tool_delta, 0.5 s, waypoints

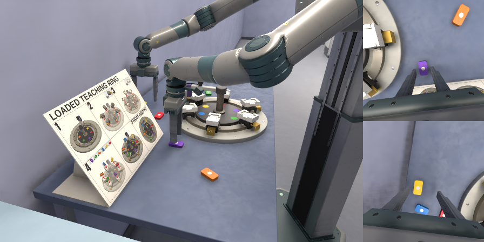R -174 498 1206, 0 100 0, 97 0 -23, 92. L -14 502 844, 0 100 0, -27 0 -96, 48. Base. Camera 546, 1 46 89, 100 -1 0

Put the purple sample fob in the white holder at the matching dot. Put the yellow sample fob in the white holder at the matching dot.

R501500531 L501500528
